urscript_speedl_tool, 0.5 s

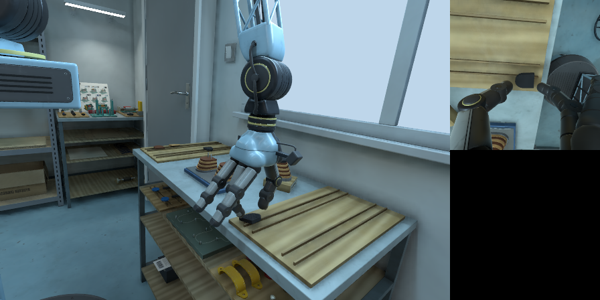R 81 256 495, -1 100 -1, -80 -1 -60, 48, tips 0 -37 176, 30 124 157, 0 35 178, -30 125 157. Base. Camera 307, 2 25 97, 100 -7 0

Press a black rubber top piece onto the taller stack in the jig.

speedl(in_tool([-0.001, 0.000, 0.024, 0.00, 0.00, -0.06]), a=5)
rq_move(174)
set_thumb([0.000, 0.000, 0.000])
set_index([0.000, 0.000, 0.000])
set_middle([0.000, 0.000, 0.000])
set_ring([0.000, 0.000, 0.000])
set_base([0.000, 0.000, 0.000])
